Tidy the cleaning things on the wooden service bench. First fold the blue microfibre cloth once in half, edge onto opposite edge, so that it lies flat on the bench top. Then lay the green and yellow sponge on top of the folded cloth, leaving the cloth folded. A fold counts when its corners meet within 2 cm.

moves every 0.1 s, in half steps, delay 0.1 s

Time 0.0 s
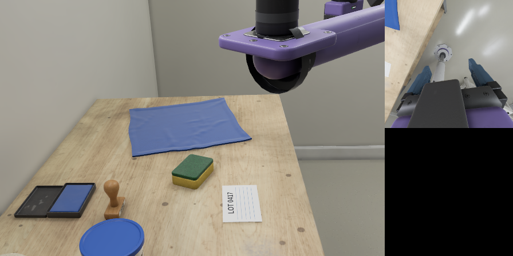C526 R591573503500600500577500564094e617498443

hold
R486504497500502500500
R465508493501506501500
R442514488501510501500
R423518487501510501500
R411520485501508501500
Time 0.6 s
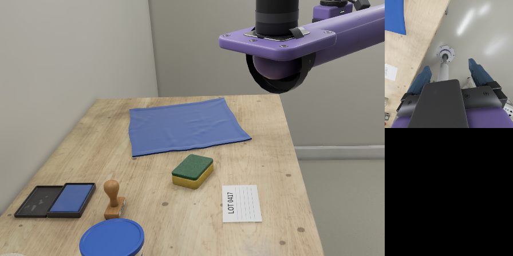C526 R579576501500600501581500559094e612498445

R404522481501510501500
R401524481501510501500
R401524481501508501500
R401524481501508501500
R401524481501510501500
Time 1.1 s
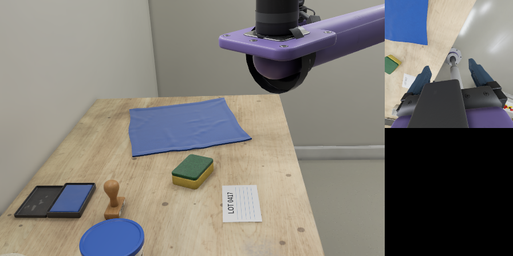C526 R554582496499600502585499552094e600499449

R401524481501510501500
R401524481501508501460
R402526483503508503460
R401526484503510503460
R401524481501510501500
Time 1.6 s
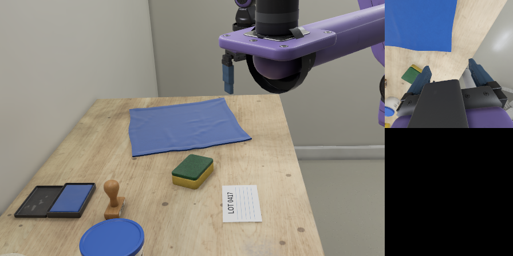C526 R526589491499600504590499544094e580503453

R402524480501510501460
R402526483501508501473
R402526483501508501500
R402526483503510503500
R402526483503510503500
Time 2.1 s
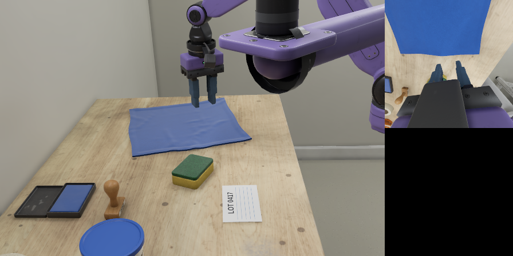C526 R499596486499600505593499536034e557512454

R402526483503508503500
R402528483501508501500
R402530483501510501500
R405530483503510503500
R412530484503508503500
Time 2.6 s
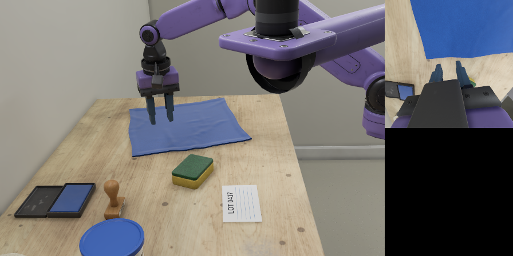C526 R471604481499600507596499527034e535528453

R423532487501508501500
R443532492501510501500
R466530495503510503500
R482520499
R492510500501502501500
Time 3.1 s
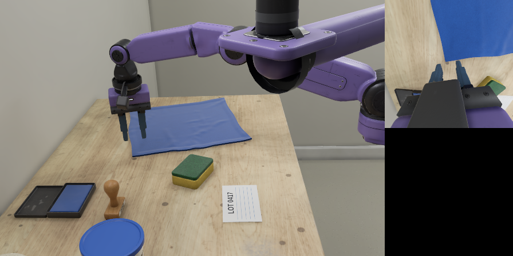C526 R456613478498600509598500518034e520551449

hold
hold
R499502501
R501520507
R504536510500502500500
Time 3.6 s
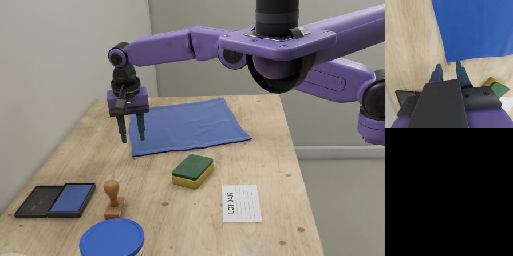C526 R455615478498600510598500518034e519552449

R504542510
R501540507501502499500
R501530504
R501520501501502501492
R504512501
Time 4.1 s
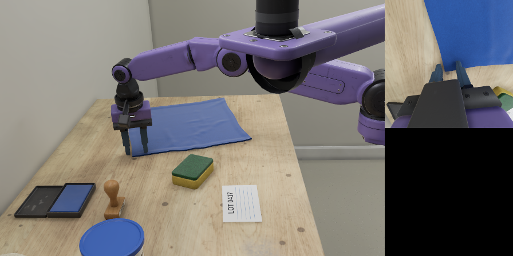C526 R456624480499599510599500516034e519556450

R507504501500500500484
R510502501
R510502501500500500483
R510502501
R510502501
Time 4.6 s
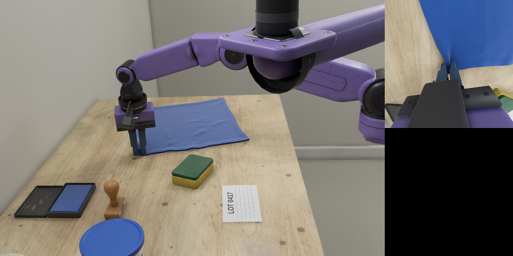C526 R458625480498599511599500516011e520553451

R507502501
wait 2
R501502501500500500495
R501502501500500500495
R500502500500500500495
hold
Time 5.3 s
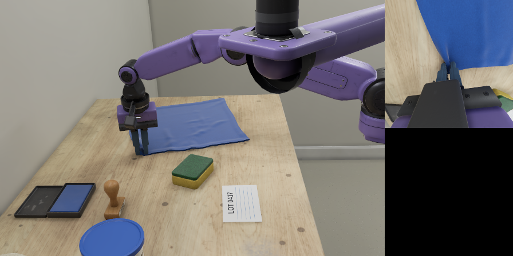C526 R459625481498599511599500516011e521550451

hold
hold
R503502500
R510490501499500499500e510492507
R518474501
R531456505497498500500
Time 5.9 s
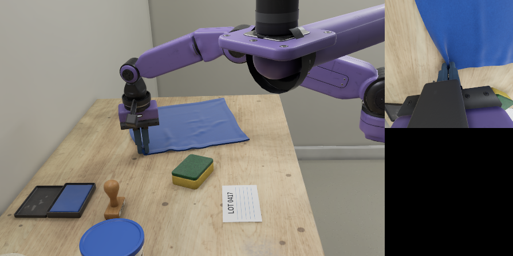C526 R461622481498599510599500516007e523548452

R542444505496498499500
R554438508496500499500
R562438508
R568442511497500500500
R572450509496500499500
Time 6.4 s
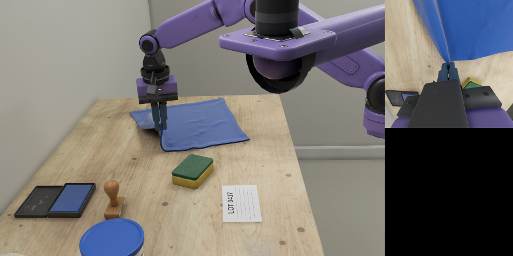C526 R477606483498600507599501517007e537528454

R579462510496500499500
R584472512496498499500
R586488515
R586504512497500497500
R584522512496500499500
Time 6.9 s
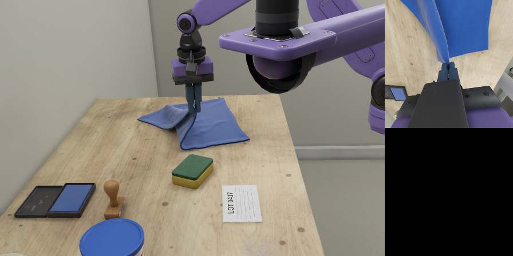C526 R500600486499600504599500517007e555514456

R576536510496500499500
R565544508496500499500
R550546507
R537540505497500497500
R523532503496498499500
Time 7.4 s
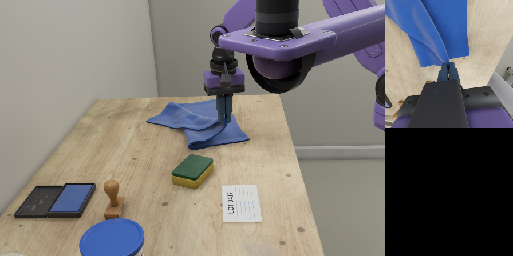C526 R515610488499600501598501517007e561512459

R510518501
hold
R500500500
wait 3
R510512501
R521524504
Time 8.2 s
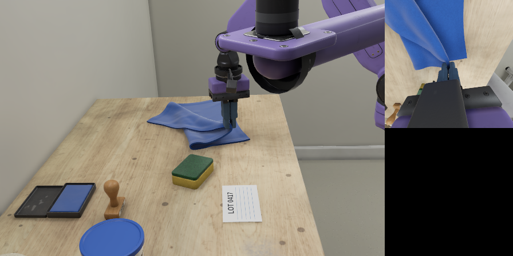C526 R519615489500600500598500518007e561513461

R527530504
R527530504
R521524504
R516516504500500500523
R510510501
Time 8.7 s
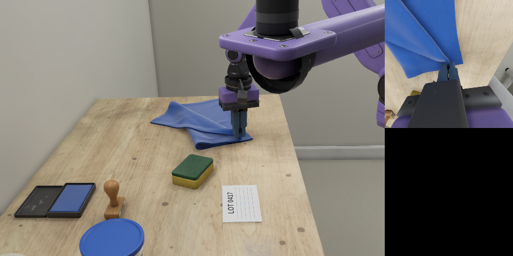C526 R524621490499600500598501518007e562514464

hold
hold
hold
hold
R499478501
R493458504
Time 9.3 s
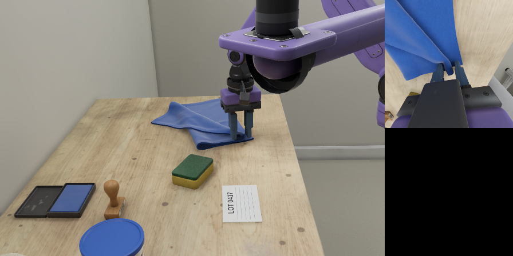C526 R525622490500600500598500518030e563514464

R473448516503498500500
R451450527504494501500
R431460539506482506500
R420474548511472508500
R411484550513468510500
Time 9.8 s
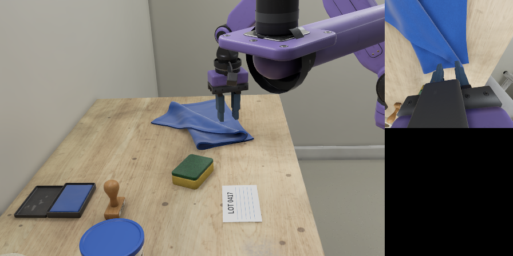C526 R515610496498600503597502525030e562514463

R410488552514468511505
R410492552514468511500
R409496550514468511500
R410500552514468511500
R409502550516466513500
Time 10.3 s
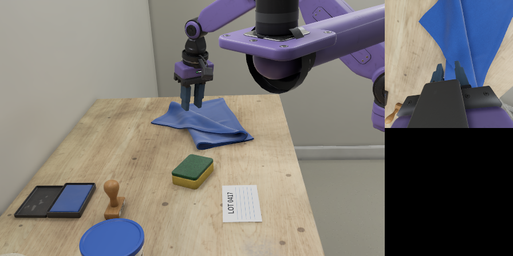C526 R490607510486598513584505553030e550525468

R410506552516466513500
R413508549514468511500
R423512542516468513500
R434516536517468514500
R454520527514468511500
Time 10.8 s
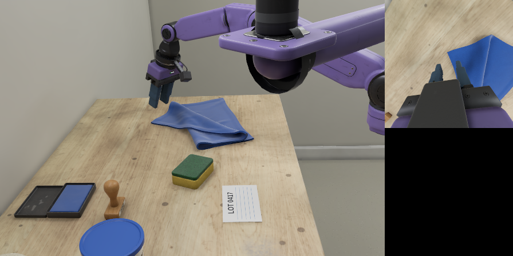C526 R465609524469593520560503580035e536550474

R472522514511470508500
R485516507507482507500
R493508504503494503500
R497504500501498501500
hold
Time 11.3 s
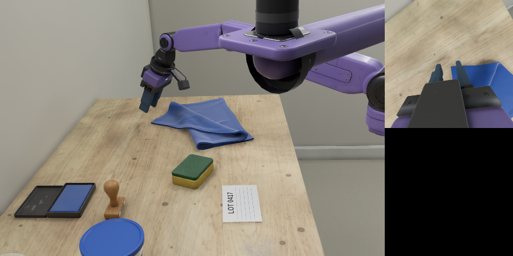C526 R459612527461590520545500589035e536556476

R500498500
hold
R501502501
R510518507499502499500
R520536511497504497500
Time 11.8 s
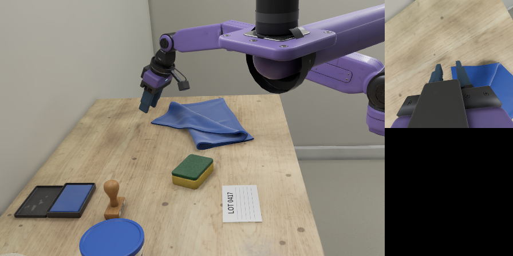C526 R460614528461590520545500589035e536556476

R520542511499506496500
R513540507500506497500
R506532503499506499500
R504524501497504497492
R503512503
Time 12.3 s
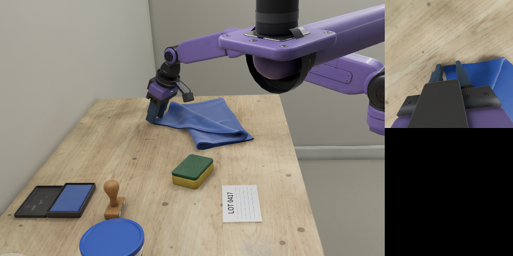C526 R463624530464591520550500587035e536560477

R504504507501502499484
R507504510
R506504508499500499491
R509504511
R506504508
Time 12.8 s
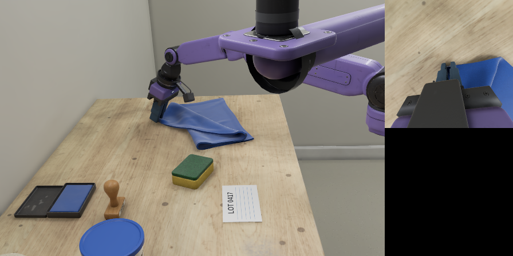C526 R464624531465591520550500586010e536561478

R504504507500500500500
R503504503
hold
R501504501500500500495
R501504501500500500495
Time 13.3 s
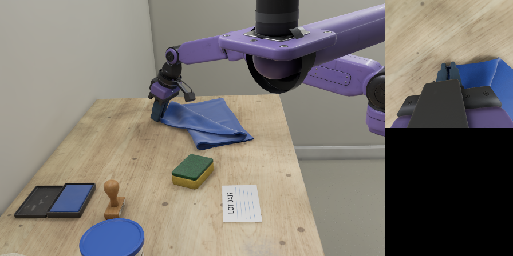C526 R465624532465591520550500587010e537562478

R503504500500500500495
hold
R503502500499502499500
R510488504497512500500
R520472508497522503500
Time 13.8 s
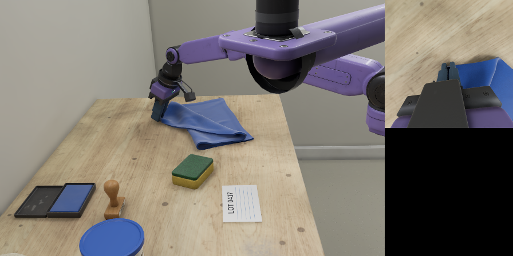C526 R465624532465591521552500586008e537561478

R531452514497526506500
R543438517497526506500
R554434525496526504500
R560436530496526504500
R565446539496528504500
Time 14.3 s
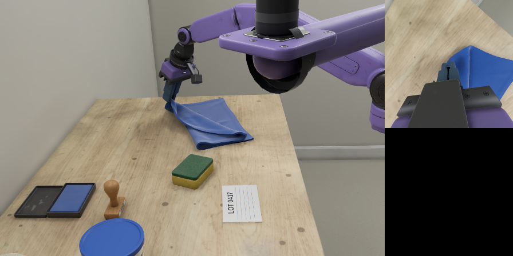C526 R477609538466590526571506570008e544544479

R570458546496528504500
R571474553496526504500
R571490559496526504500
R569510561497526503500
R563526564497526503500
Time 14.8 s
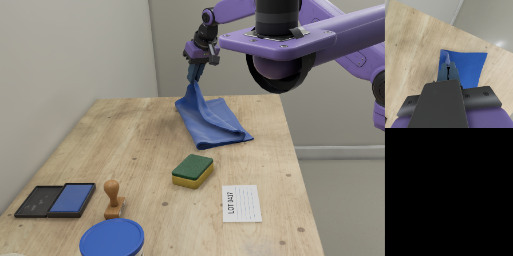C526 R496601552470590531586512549008e555535483

R549534559497526506500
R539538549497526506500
R527536538497526503500
R517528528497526503500
R509516514
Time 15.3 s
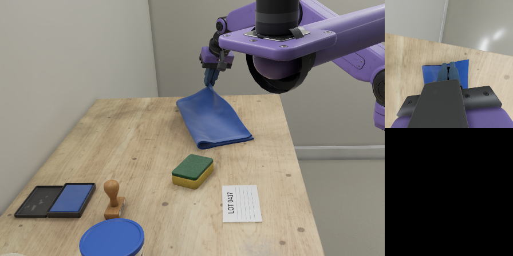C526 R507610565475590536595516526007e559542491

R501504504501504501500
hold
R500500500500500500500
R500500500
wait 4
R500502500
R509512503499500499500
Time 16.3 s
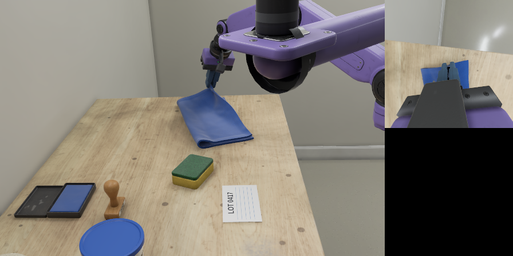C526 R508612567476590537596517521007e559544492

R518524507
R524530510499500499500
R523530508499500496500
R520526505
R514518503499500499523
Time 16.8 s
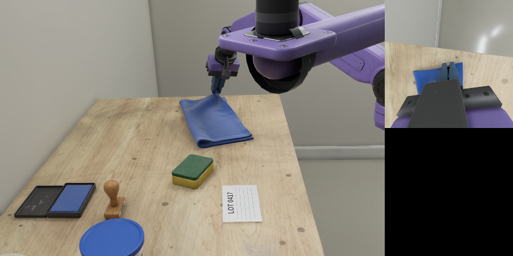C526 R513619568478591535597515521007e561547494

R509510503
hold
hold
hold
hold
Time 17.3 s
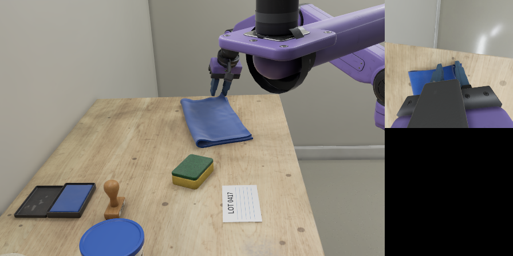C526 R515620569478591535597515521030e562547495

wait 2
R499476499
R499452493499502499500
R495440473499504499500
R492436451496506499500
R488444427493510499500
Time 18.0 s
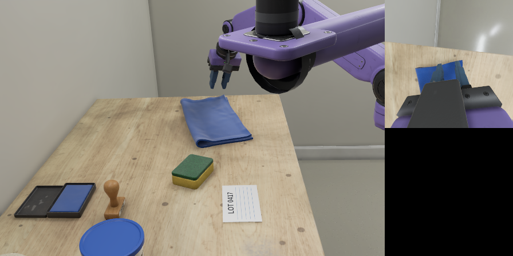C526 R514611566479591535597515519030e562541492

R486458408490514499500
R483470400489516497500
R485476398489516497500
R483482394489516497500
R483486394489516497500
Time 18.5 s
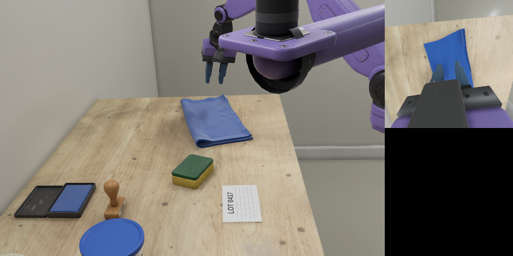C526 R510600541484594529599515506030e560523476

R482490393490516496500
R482490396490516496540
R482492396489516497540
R483494394489516497540
R482496393489516497540e497482455
